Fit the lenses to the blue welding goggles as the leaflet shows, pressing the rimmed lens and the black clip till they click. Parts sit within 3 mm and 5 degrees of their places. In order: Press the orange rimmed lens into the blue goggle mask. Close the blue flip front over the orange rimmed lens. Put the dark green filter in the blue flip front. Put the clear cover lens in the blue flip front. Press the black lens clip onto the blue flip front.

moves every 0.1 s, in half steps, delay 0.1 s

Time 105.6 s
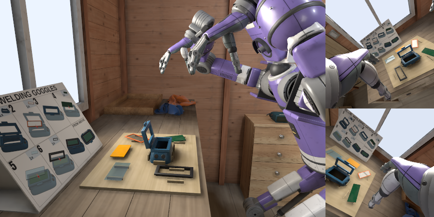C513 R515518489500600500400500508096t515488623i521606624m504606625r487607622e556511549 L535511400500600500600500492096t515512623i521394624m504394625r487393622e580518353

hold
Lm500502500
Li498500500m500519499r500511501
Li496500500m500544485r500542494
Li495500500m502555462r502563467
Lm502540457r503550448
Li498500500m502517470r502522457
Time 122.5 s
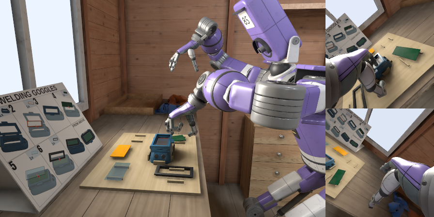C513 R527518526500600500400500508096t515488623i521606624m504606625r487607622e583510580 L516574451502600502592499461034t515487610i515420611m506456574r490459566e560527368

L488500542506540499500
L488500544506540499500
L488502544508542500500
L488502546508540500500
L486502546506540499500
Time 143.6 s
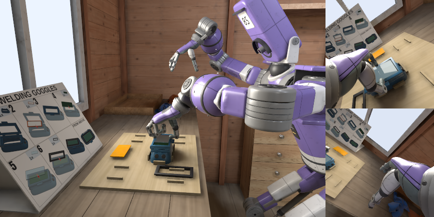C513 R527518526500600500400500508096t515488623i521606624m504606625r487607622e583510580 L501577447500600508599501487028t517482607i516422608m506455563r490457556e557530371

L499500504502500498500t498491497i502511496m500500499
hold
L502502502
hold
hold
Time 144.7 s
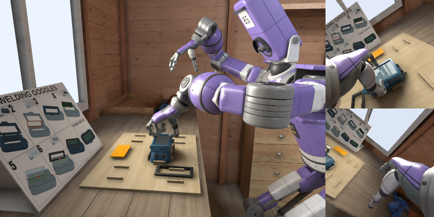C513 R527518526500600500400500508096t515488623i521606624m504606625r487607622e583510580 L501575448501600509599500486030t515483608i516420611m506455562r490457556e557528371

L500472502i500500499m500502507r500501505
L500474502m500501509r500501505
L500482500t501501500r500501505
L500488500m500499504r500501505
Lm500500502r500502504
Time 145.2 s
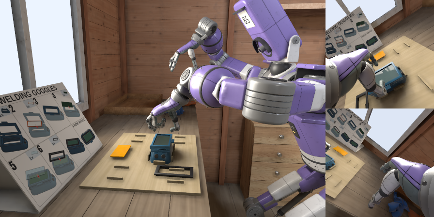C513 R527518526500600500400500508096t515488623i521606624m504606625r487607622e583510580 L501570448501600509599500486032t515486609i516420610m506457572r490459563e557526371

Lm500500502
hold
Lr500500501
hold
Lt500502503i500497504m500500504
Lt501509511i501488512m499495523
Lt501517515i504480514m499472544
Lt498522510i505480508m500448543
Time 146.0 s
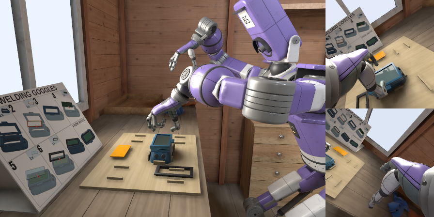C513 R527518526500600500400500508096t515488623i521606624m504606625r487607622e583510580 L501570448501600509599500486044t516492617i516411620m506455590r490460566e557526371

Lt500516504i506491503m501446525
Lt499509499i505496499m502467505
Lm501484500
hold
hold
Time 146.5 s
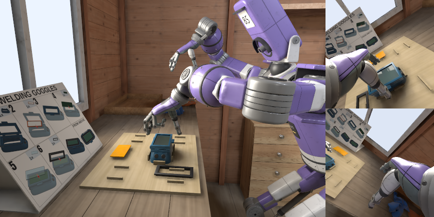C513 R527518526500600500400500508096t515488623i521606624m504606625r487607622e583510580 L501570448501600509599500486096t515512623i524398626m506395625r490460566e557526371

hold
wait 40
L501496496500506500500t500491502i500501500m500504500
L502492492500512500500t500486502i500507500m500509500
L501486486500520502500t500486501i500508499m500511500
L502486480500526502500t500496500m500511500
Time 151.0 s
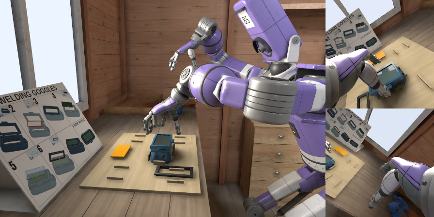C513 R527518526500600500400500508096t515488623i521606624m504606625r487607622e583510580 L501569447502600509598500481084t515502625i523405627m506400625r490460566e559526369

L505486477498532502500t500498500i500500499m500505500
L506488473498536502500t500501500i501500500m500499500
L507490471500538502500t500494500i500503500m500501500r500500499
L507496469500540502500t500499500i500503500m500502500r500500499e528500474
L507498469500540502500t500498500
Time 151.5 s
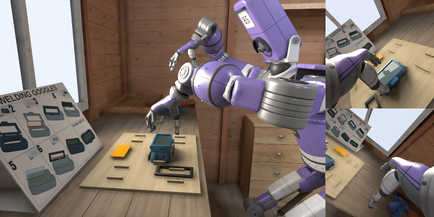C513 R527518526500600500400500508096t515488623i521606624m504606625r487607622e583510580 L503566440502600507588502452073t515496625i524409625m506407625r490460566e566526362

L507500471498540502500t500492500i500505500m500506499r500500498
L507502471498538502500t500501500i500499500m500501500r500500501
L507502471498538502500i500499500
L507500471500540502500
L507500471500540502500
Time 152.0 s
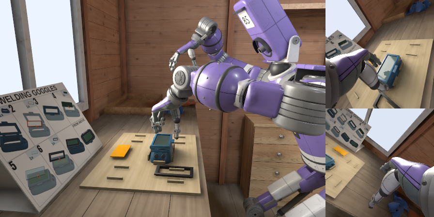C513 R527518526500600500400500508096t515488623i521606624m504606625r487607622e583510580 L504565432502600505566502425071t515496625i524410625m506410625r490460566e570528358

L507500469498540502500
L507500469498538502500
L507500469498538502500
L507502469498538502500
L507502469498540502500
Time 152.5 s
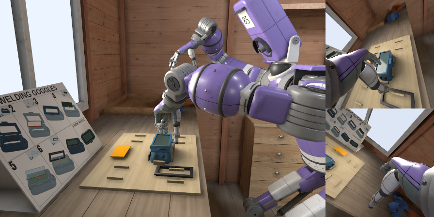C513 R527518526500600500400500508096t515488623i521606624m504606625r487607622e583510580 L506565424502600503536502407072t515497625i524410625m506410625r490460566e571530358

L507504469498540502500e493496505
L507514471498538502500
L507524471498536502500
L506536475498534502500
L505546477498530500500
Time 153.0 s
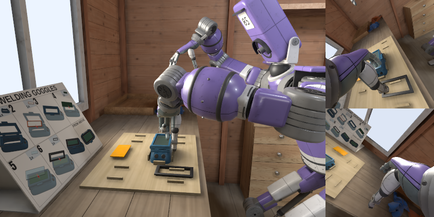C513 R527518526500600500400500508096t515488623i521606624m504606625r487607622e583511580 L508569417500600501503501400072t515497625i524410625m506410625r490460566e569532359

L504548480498522500500
L504542482500516500500
L505532489500512502500
L503520495
L502512498498504500500
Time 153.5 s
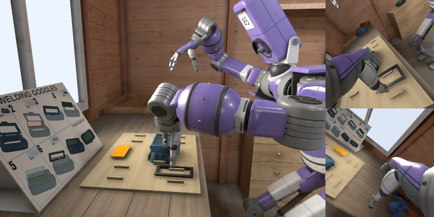C513 R527518526500600500400500508096t515488623i521606624m504606625r487607622e583511580 L509579412500600500486500401072t515497625i524410625m506410625r490460566e569535359

L500506498
hold
hold
hold
L500510500
L500520498
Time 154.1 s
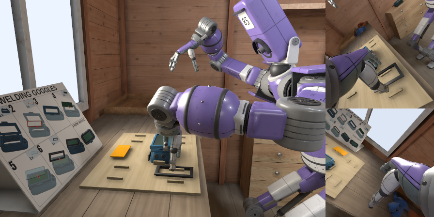C513 R527518526500600500400500508096t515488623i521606624m504606625r487607622e583511580 L509580412500600500485500401072t515497625i524410625m506410625r490460566e568536359

L500528500
L500528500
L500526502
L500520502
L500514502
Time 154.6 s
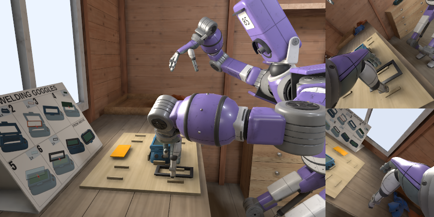C513 R527518526500600500400500508096t515488623i521606624m504606625r487607622e583511580 L509587412500600500485500401072t515497625i524410625m506410625r490460566e569538360

L500508500
L502504500
hold
hold
L500502500500500500500
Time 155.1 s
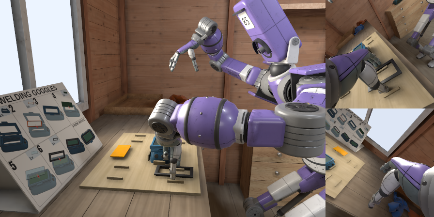C513 R527518526500600500400500508096t515488623i521606624m504606625r487607622e583511580 L509588412500600500485500401072t515497625i524410625m506410625r490460566e569539360

Lt500499500i500503500m500503500
Lt500494500i500509500m500508500
L500504498t500490500i500512500m500512500
Lt500490500i500511500m500512500
Lt500490500i500505500m500505500
Lt500501500i500501500m500499500
L500502500t500494499i500504499m500503499r500500499
L500492498t500486499i499508499m500507499r500500497e502490498
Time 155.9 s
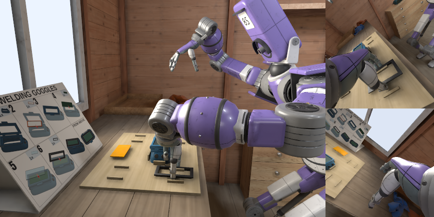C513 R527518526500600500400500508096t515488623i521606624m504606625r487607622e583511580 L509588412500600500485500401056t515492625i524420625m506420625r490460566e569539359

L500480498500498500500t501480498i499511499m500510498
L498460502500494502500r500500497
L499448506500488502500t501479498i499513499m500511498r500500497
L495438511502480502500i499512498r500500497
L495442515502474500500t501479497r500500497
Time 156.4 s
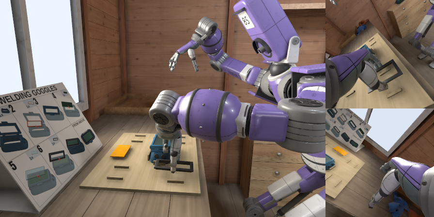C513 R527518526500600500400500508096t515488623i521606624m504606625r487607622e583510580 L509580413499600500491500400054t515491625i524422626m507422625r490460562e570535358

L492448519502468502500t501478497r500499497
L493460523502464502500
L492472527501462504500r500499498e514484491
L492486527501462504500e512486492
L492494527501462504500r500499498
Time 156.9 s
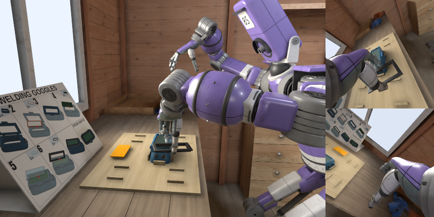C513 R527518526500600500400500508096t515488623i521606624m504606625r487607622e583510580 L507569418496600500521501402054t515491624i524422625m507422625r490459558e573531356

L492498527502460502500
L490496526502460502500
L492498527502462502500
L491496529501462504500
L491494529499460504500
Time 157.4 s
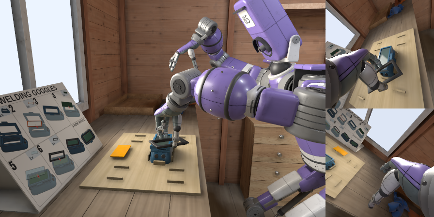C513 R527518526500600500400500508096t515488623i521606624m504606625r487607622e583510580 L505568425494600499554502416053t515491624i524422625m507422625r490458556e573530356

L492494527501460504500
L492496527501460504500
L492498527501462504500e480488516
L491498529502462502500e475486519
L491496529502460502500
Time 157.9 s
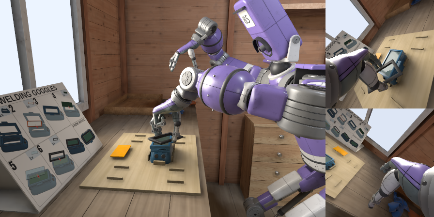C513 R527518526500600500400500508096t515488623i521606624m504606625r487607622e583510580 L502567432491600497579505439053t515491624i524422625m507422625r490458556e569527359

L492498527500462502500
L491496529499462504500
L491502529499462504500
L492504525501466504500
L493506521502472502500
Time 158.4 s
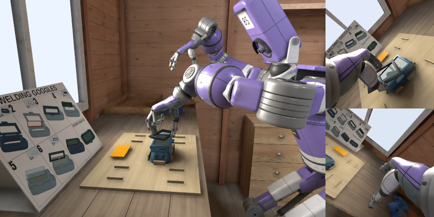C513 R527518526500600500400500508096t515488623i521606624m504606625r487607622e583510580 L500567439490599494595507469053t515491624i524422625m507422625r490458556e560526367

L494504517500478502500
L495504511500486502500
L498504510500490502500
L498506508500492500500
L499504506500494500500
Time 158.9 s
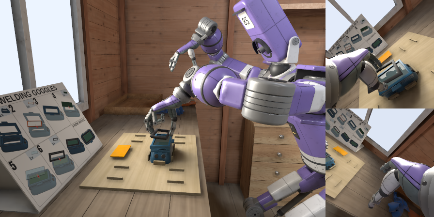C513 R527518526500600500400500508096t515488623i521606624m504606625r487607622e583510580 L499568443490599493598509485053t515491624i524422625m507422625r490458556e556526372

L500502502500496500500
L500500500
hold
hold
L498508508498498500500
